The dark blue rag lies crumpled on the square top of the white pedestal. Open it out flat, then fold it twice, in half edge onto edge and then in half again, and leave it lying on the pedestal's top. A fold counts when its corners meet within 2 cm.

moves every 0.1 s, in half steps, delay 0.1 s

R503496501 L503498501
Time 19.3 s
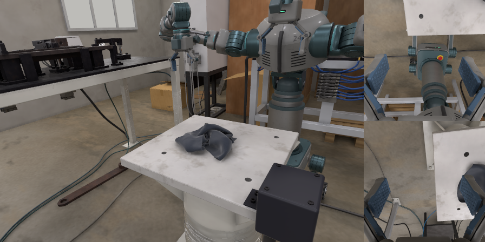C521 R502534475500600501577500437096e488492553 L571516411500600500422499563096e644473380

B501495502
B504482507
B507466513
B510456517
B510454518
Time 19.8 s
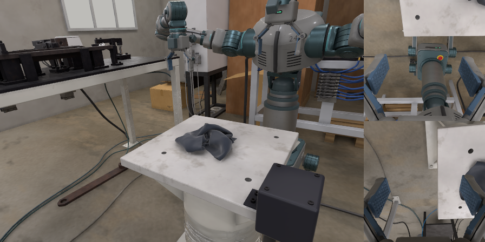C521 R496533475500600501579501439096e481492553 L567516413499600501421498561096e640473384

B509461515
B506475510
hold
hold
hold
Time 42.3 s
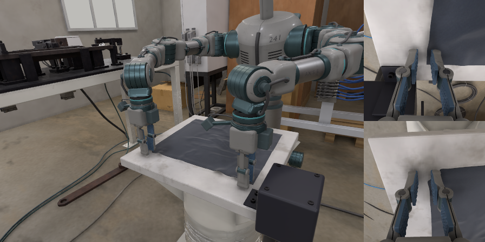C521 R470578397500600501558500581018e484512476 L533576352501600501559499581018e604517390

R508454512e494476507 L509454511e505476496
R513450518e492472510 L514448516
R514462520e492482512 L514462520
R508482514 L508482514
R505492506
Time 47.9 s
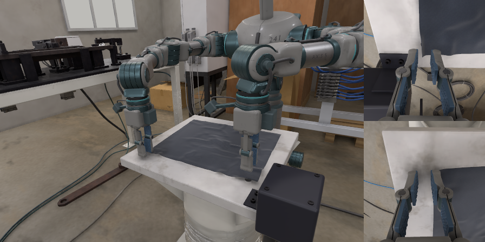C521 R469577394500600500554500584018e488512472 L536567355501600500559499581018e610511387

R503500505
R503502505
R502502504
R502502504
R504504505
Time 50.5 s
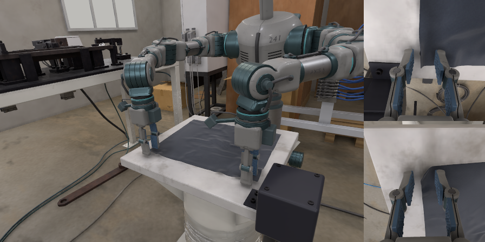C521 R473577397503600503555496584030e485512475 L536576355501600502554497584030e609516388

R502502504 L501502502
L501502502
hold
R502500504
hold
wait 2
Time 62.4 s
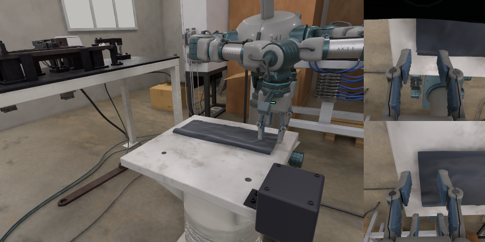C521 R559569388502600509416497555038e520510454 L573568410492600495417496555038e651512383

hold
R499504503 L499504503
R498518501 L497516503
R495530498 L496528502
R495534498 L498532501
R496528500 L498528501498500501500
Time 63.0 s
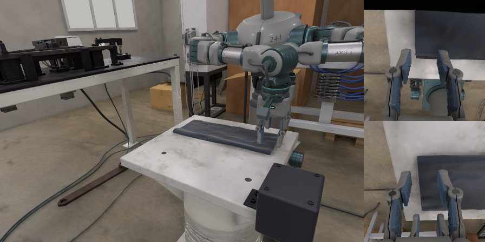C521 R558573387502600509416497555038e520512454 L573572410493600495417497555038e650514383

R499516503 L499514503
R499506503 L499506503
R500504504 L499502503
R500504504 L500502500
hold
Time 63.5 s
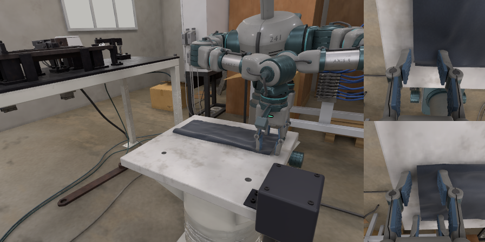C521 R558578387502600509416497555038e521515454 L573577410492600494417497555038e650517383

hold
hold
hold
L498502501
hold
hold
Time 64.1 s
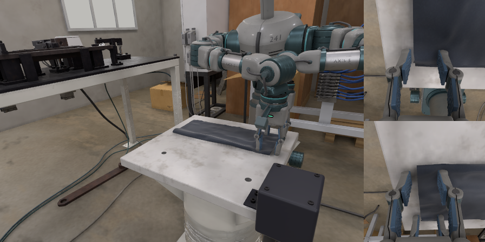C521 R558578387501600508416497555038e521515454 L573577410492600494417496555038e650517383

hold
hold
R492504510502500499462 L490502507500500500462
R482504517 L482502513
R475504518 L479502516
R480504514 L483504512
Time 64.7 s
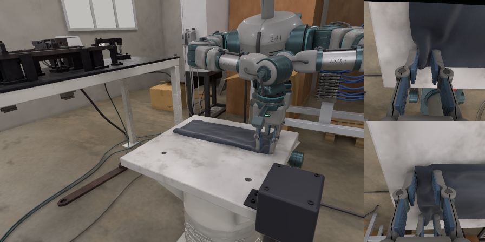C521 R555578389501600509416496555014e518515455 L570577412492600495417496555010e648518383

L490504507
R495506504500500500500
hold
R497502503 L500502504
R495494504 L498492505
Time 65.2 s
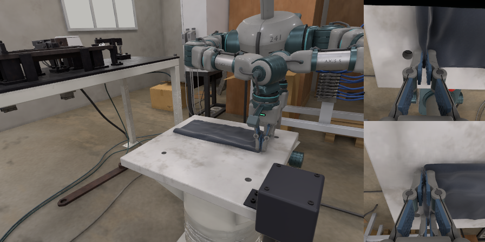C521 R554578390502600509416497555003e515515456 L569576412492599494417496555004e645518383

R492480506 L496480506
R490466507 L493468508
R489460509 L490462511
R493470508 L493472510
hold
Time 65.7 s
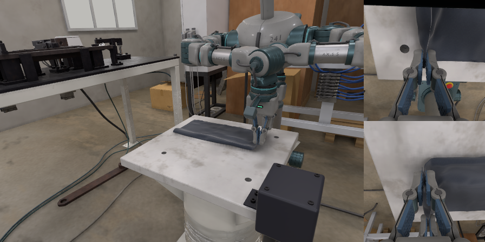C521 R552572391502600509416497555003e513513457 L567570414492600494417496555004e643515382

hold
hold
R489490509 L492490510
R478482519 L480482518
R461468531e458482519 L462470528
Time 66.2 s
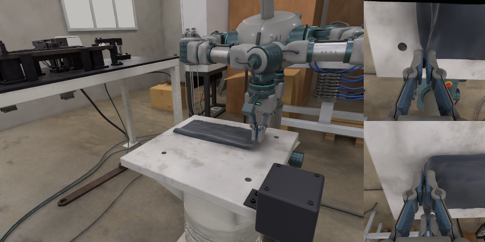C521 R551570392502600509416497555003e511512457 L566569415492600494417496555004e641514382

R448456539e445474530 L448458539
R435448550e436474538 L438450548
R430448554e435476545 L432450553
R424454559e433480551 L426456558
R420466561e434488557 L422468560500500500500e405478528
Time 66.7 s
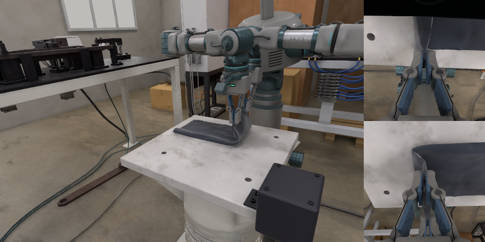C521 R535559404502600508416497555003e495505467 L550558426493600494417497555004e622508384

R416484563e434498561 L420484561e406486534
R416498563e439506563 L421500563
R421514558e445514563 L426516558
R429522552e454516558 L434524552
R449522539 L453522537
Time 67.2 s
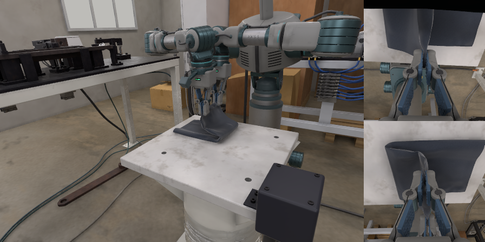C521 R514558420503600509416497555003e477504484 L529557442493600494417498555004e596505394

R470514525 L471514524
R486506513 L490508511
L499502503
hold
hold
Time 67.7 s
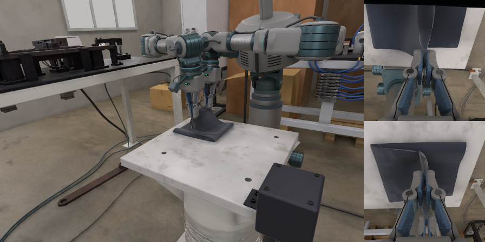C521 R508562424502600509416497555003e472506491 L523560446493600494417497555004e588507399

R495500503 L496502502
R485504507 L487506506
R475510514 L478510510
R470516516 L475514512
R474522514 L477522513
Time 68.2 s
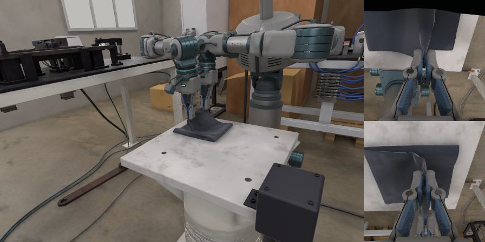C521 R503564426502600509416497555003e471507494 L519563447493600494417497555004e586508401

R481528511 L482528513
R484534509 L487534510
R489536509 L490534507
R494530507 L494530507
R495518504e499506503 L498520505
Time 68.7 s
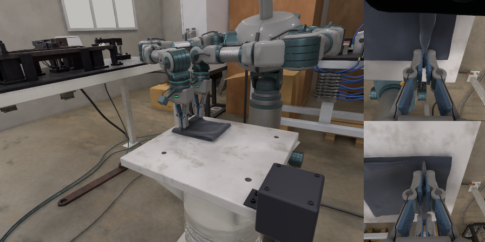C521 R498573429502600509416497555003e468512498 L514571450493600494417497555004e581513405

R499508503 L499510503
L501500502
hold
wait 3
R504496498 L504498500
L505498497
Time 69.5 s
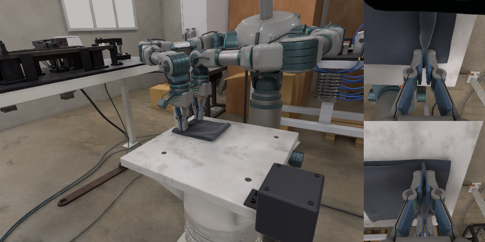C521 R498575430502600509416497555003e468512499 L513574450492600494417497555004e581515405

hold
L503496501
hold
hold
hold
R502496499498500501515 L503496501500500500514
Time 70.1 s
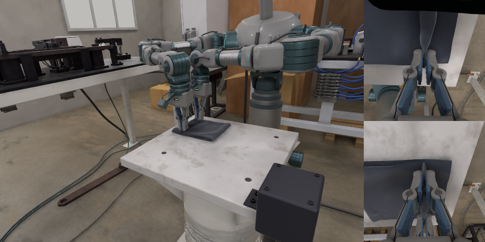C521 R498575429502600509416497555003e468512498 L514574450492600494417497555004e581515405

R502494499 L503494501
R499494503 L499492503
R494494505 L494494507
R481496511 L485496516
R472496515 L475498522
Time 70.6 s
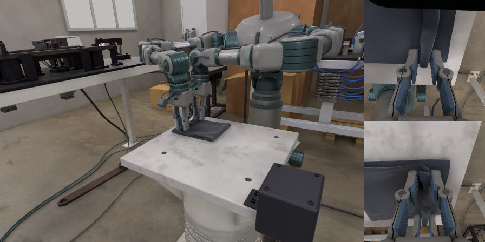C521 R497574430502600508416497555018e468512499 L513573451493600494417497555018e580515406

R467498520 L472498526
R469498519 L476498524
R479504512 L483502516e484500518
R492508506 L492508510
R499512503 L499512503
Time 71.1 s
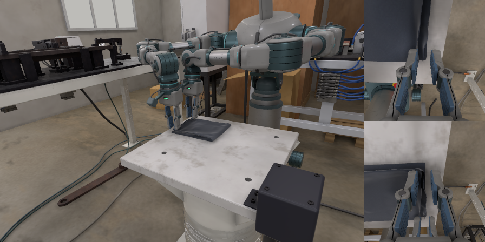C521 R489575434502600508416497555018e465513505 L506574457493600494417498555018e574515412

R501512502 L503512501
hold
R503494501 L502494499
R506474499 L505474496
R512452497 L507452492
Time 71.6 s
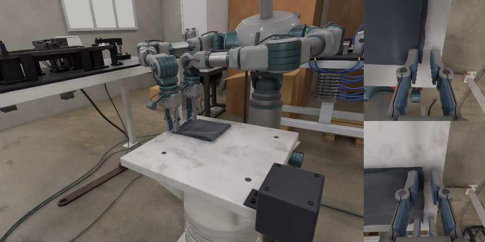C521 R489577434502600508416497555018e465514506 L506576457493600494417497555018e574516413

R521444497e505474487 L514446487
R526454495 L518456483
R518474496 L512474488
hold
hold
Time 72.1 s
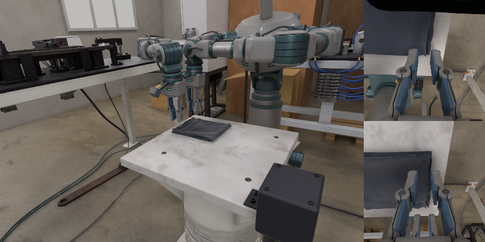C521 R493567433502600508416497555018e466508504 L508565454492600494417497555018e577511409

hold
R501488502500500500540 L513486494500500500540
R497478503500500500540 L525474488500500500540
R494462507500500500540 L542454481500500500540e532474470
R492450510501502502540 L558442473500500500540
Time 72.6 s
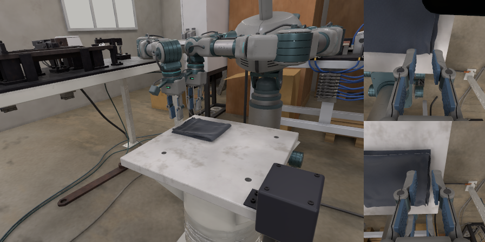C521 R492565433502600508416497555027e465508504 L511563453493600494417497555030e578510408

R491446513501506502535 L571440467500506500532
R491450515500512500500 L579448466501512497500
R493456519496520502500 L586460463502520495500
R495464522496526502500e495482522 L592470460501528493500
R497466521496530502500 L596476460501532493500
